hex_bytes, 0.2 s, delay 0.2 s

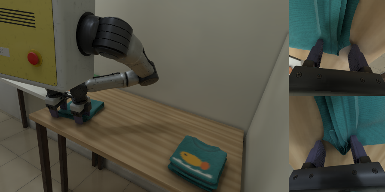R -246 510 823, 6 98 18, 28 -19 94, 56. L -378 512 862, 6 98 18, -29 19 -94, 56. Base. Camera 533, 5 40 92, 99 -12 0

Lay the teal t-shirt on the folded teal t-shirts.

7FC7F981D8008008006757FD80081D800800800664800800800
